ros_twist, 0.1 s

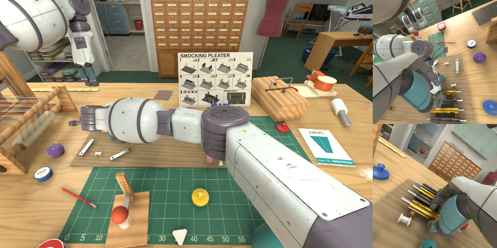R 821 335 40, 31 -1 -95, 95 -1 31, 27, tips 22 34 153, 33 81 155, 9 82 154. L 837 388 267, 25 11 -96, 89 36 28, 26, tips 21 -35 153, 34 -81 155, 9 -81 155. Base. Head 0 41. Camera 194 0 583, 75 0 -66, 0 -100 0

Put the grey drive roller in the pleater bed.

right_twist: {linear: {x: -0.002, y: 0.003, z: -0.001}, angular: {x: 0.00, y: 0.00, z: 0.00}}
right_gripper: {position: 0.026}
right_thumb: {thumb_x: 0.000, thumb_y: 0.000, thumb_z: 0.000}
right_index: {index_x: 0.000, index_y: 0.000, index_z: 0.000}
right_middle: {middle_x: 0.000, middle_y: 0.000, middle_z: 0.000}
left_twist: {linear: {x: 0.000, y: 0.000, z: 0.000}, angular: {x: 0.00, y: 0.00, z: 0.00}}
left_gripper: {position: 0.026}
left_thumb: {thumb_x: 0.000, thumb_y: 0.000, thumb_z: 0.000}
left_index: {index_x: 0.000, index_y: 0.000, index_z: 0.000}
left_middle: {middle_x: 0.000, middle_y: 0.000, middle_z: 0.000}
cmd_vel: {linear: {x: 0.000, y: 0.000}, angular: {z: 0.00}}
head: {pan: 0.00, tilt: 0.00}
